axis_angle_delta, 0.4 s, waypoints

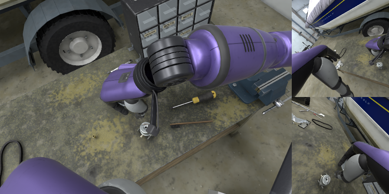R 756 -393 157, -4 -1 -100, 100 -6 -4, 11, tips 26 55 217, 27 108 219, 11 76 131, -17 70 116, -37 68 104. L 650 -128 445, 0 0 -100, -100 0 0, 168, tips 26 18 216, 37 -182 218, 7 -183 219, -22 -184 213, -49 -181 180. Camera 560 -166 771, 23 -43 -87, -95 -29 -11

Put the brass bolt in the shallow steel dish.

right position: 12.8 7.8 -5.5; rotation: 0.13 -0.82 -0.55 2.4; gripper: 1.0; thumb: 0.0 0.0 0.0; index: 0.0 0.1 0.0; middle: 0.0 0.0 0.0; ring: 0.0 0.0 0.1; little: 0.0 0.0 0.0
left position: 0.0 0.0 0.0; rotation: 0.30 0.88 -0.36 0.1
